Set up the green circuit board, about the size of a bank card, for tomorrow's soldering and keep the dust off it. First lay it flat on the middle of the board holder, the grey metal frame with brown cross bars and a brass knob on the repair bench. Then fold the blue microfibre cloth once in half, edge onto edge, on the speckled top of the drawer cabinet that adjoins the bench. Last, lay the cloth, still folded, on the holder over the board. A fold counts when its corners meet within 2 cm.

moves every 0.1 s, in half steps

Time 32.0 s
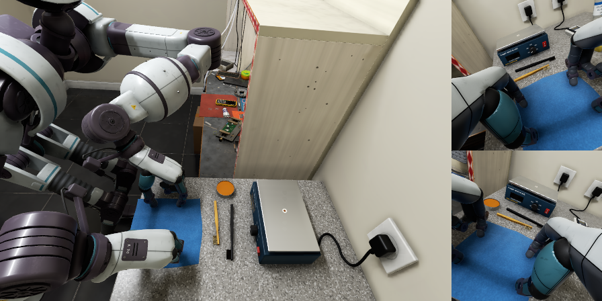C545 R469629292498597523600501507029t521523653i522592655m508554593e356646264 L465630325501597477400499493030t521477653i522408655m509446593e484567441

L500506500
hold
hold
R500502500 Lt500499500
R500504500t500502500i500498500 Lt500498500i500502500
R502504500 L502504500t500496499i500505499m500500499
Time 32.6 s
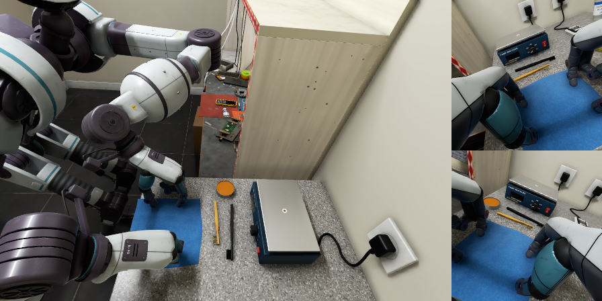C545 R469630293498597523600501507029t521524653i522592655m508554593e356646264 L465630326501597477400499493029t521477653i522408655m509446593e484568441

R504502500i500497500 L504504500t500492499i501508499m500500497
R504502500t500501500i500497499 L506504499t501489498i502511498m500501496
R504502500t500505500i500493499m500500498 L506502499t500489498i501510498m500500496
R506502501t500509499i501490499m500499496 L506502499t500490499i501508499m500500496
Rt501511498i502488498 L506500499i500505499m500500496
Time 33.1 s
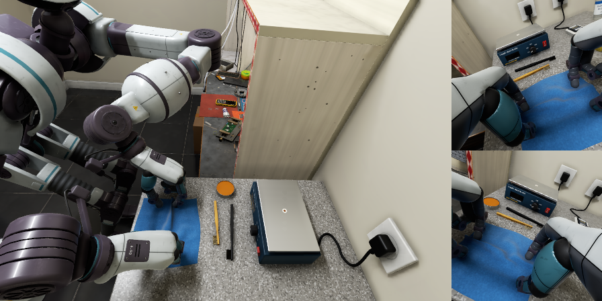C545 R470630293498597523600501507020t522529653i523585654m508554591e356646264 L466631325501597477400499493010t522464651i524421653m509446588e484568441

R504502500t500511498i501490498m500500496 L506500501t500495500i500504500m500500496
R504500500m500500496 Lt500495499i500504499m500500496
R506500499t500505499i500496499m500500496 L504500500t500498500i500502500m500500496
Rt500503500i500497500m500500496 L504500500t500502501i500498501m500500496
R502500500t500501501i500499501m500500496 Lt499505502i499495502m500498498
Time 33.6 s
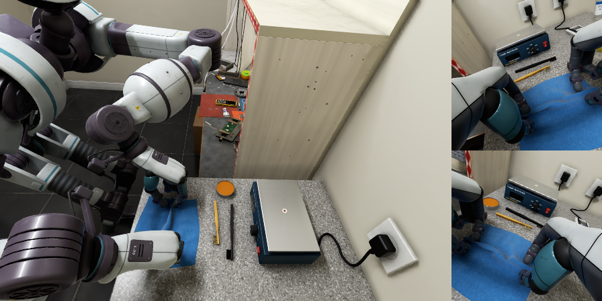C545 R471630293498597523600501507002t522541651i524574652m508553584e357645264 L467631326501597477400499493004t522460651i524425653m509446581e484568442

Rt500499501i500501501m500500496 Lt499503501i499497501m500499501
Rm500501498 Lm500500503
Rt500498501i500502501m500502500 Lm500500504
Ri499502501m500501502 Lt500502501i500500501m500500504
R500498500t499498501i499502501m500500503 Li500499501m500500504
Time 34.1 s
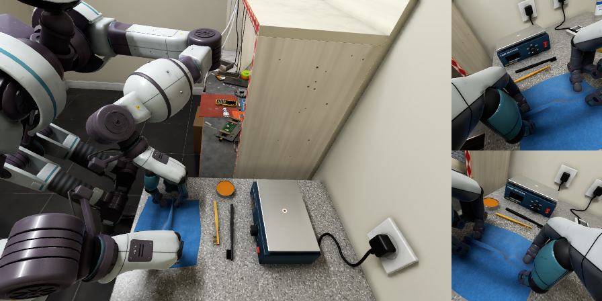C545 R471630293498597523600501507006t522539652i524576654m509555582e357645264 L468630326501597477400499493008t522462652i523422654m509445584e484568442

R500494500500500498500t499495501i499505501m500499504 Lm500500504
R500492500t500491500i499510500m500500506 Li499500500m500500503
R496496500t500489500i499511500m500501506 Lm500500503
R494500499i499508500m500501505
R492500499
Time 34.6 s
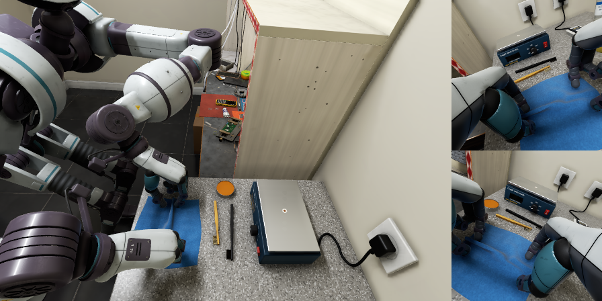C545 R470629293499597522600500507023t521528653i523588655m509555590e357646264 L468630326501597477400499493008t522462653i523422655m509446590e484568442

R492500501m500500502 Lm500500501
R492500501m500500502
R492500499
R494502499 Lm500500501
R494506501
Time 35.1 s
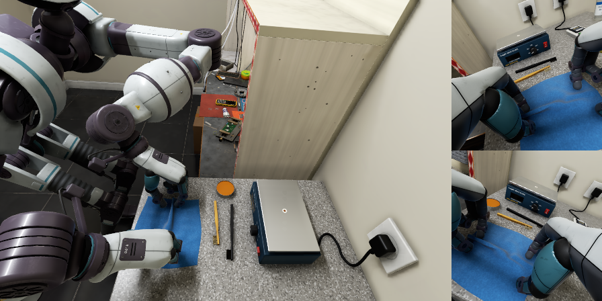C545 R468629292499597522600500507025t521526653i522589655m509555592e355646265 L468630326501597477400499493008t522462653i523422655m509446591e484568442

R498508500
R500508500
hold
hold
R502504500t500502500i500498500
R504504500t500504500i500496500m500499500
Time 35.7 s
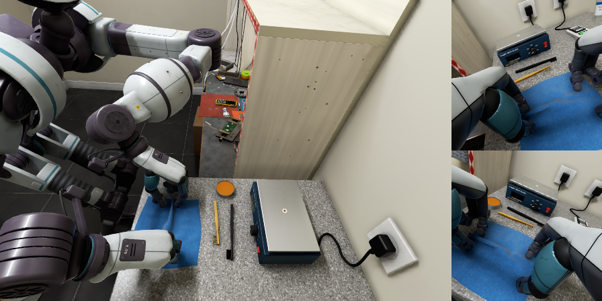C545 R468630293499597522600500507025t521526653i522589655m509555592e355647265 L467630326501597477400499493008t522462653i523422655m509446591e484568442

R506504499t501508499i501492499m500499497
R508504499t501512498i502488498m500499496
R508504499t500511498i501489498m500500496
R506502501t500509498i501493498m500500496
R506502501t500506499i501495499m500500496
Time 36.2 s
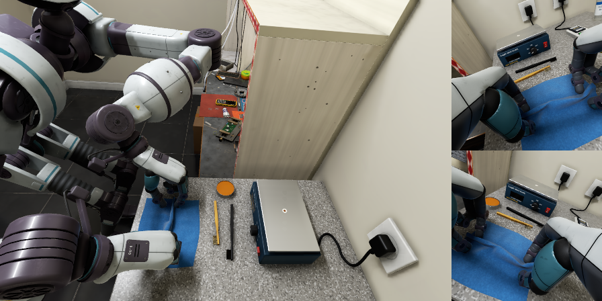C545 R470630293498597522600500507005t522540651i524575653m509554587e355646265 L468630326501597477400499493008t522462653i523422655m509446591e484568442

Rt500501501i500500501m500500496
R504500500t499498501i499502501m500500496
Rt499497501i499503501m500500496
Rt499497501m500501498
Ri500501501m500501501
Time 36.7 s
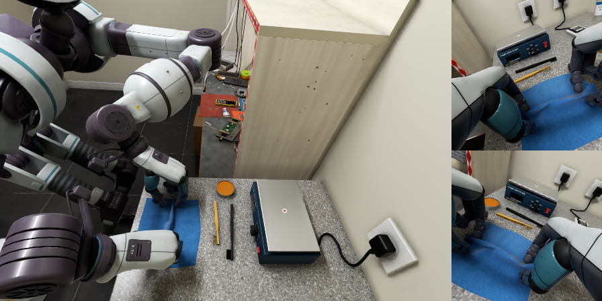C545 R471630293499597522600500507005t522540652i524576654m509555581e356646264 L468630326501597477400499493008t522462653i523422655m509446591e484568442

Rm500500503
R502502500i500501501m500500503
R506502499t500500501i500499500m500500503 L502502500t499500500i500501500
R508504501t500504500i500496499 L504502500t500496499i501505499m500500499
R508504501t500510498i501491498m500500499 L506502499t500492498i501509498m500500496
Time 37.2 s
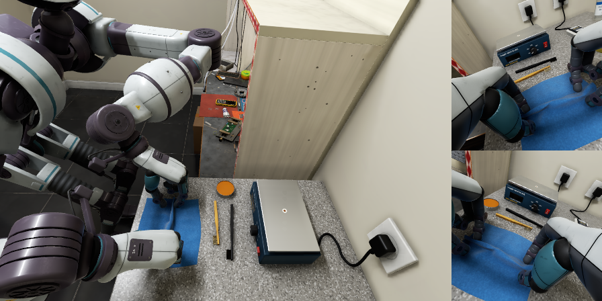C545 R471630293498597522600500507004t522540653i524574654m509555586e357645264 L468630326501597477400499493005t522460652i524425654m509446590e484568442

R508504499t500511497i501491497m500500496 L508502501t501490497i502510497
R508504499t500508498i501493498 L508502501t500494499i501506499m500500496
Rm500500496 L506500501t500501501i500499501m500500496
R504500502m500501497 L506498499i499496501m500500496
Rt501504499 Lt499501501i499498501m500500496
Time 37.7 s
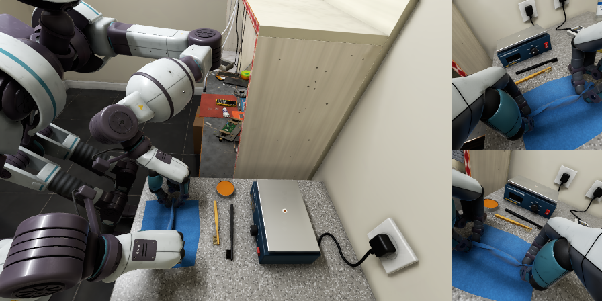C545 R473630293499597522600500507000t522547651i525568652m509555580e358645263 L470630326501597477400499493000t522455652i525429653m509446584e484568443

R502502500i501496499 Lm500499497
Rt500501500i500499500m500500499 Lt500499500i500501500
Lt500498500i500502500
Rt500502500i500498500
Rt500503499i500497499
Rt501505499i501495499 Lt500499500i500502500
Ri501494499 Lt500499500
Lt500499500m500500501
Rt501506498i501494498 L500498500t500501500i500499500m500500503
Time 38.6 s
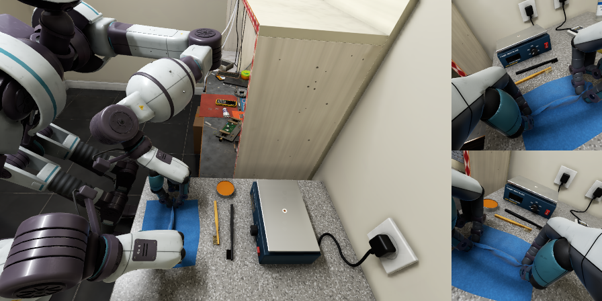C545 R473630293499597522600500507000t522548652i525567654m509556578e358645263 L470630326501597477400499493000t522453652i525432654m509445582e484568443

Rt501507498i501493498 L500496500500500498500t499504501i499495501m500501506
L498496500t499507501i499492501m499501510
L494496499
Rt501508498 L494498499m500500503
L494500499m500500502
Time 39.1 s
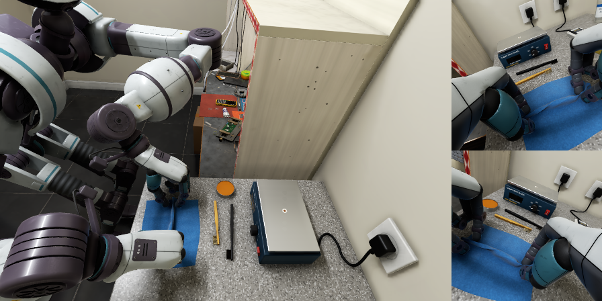C545 R473630293499597522600500507000t522548652i525567654m509556578e358645263 L469629326502597477400500493004t521460653i524424655m508446592e484567442

L494502499
Ri501492497
L498504500
L498508500
hold
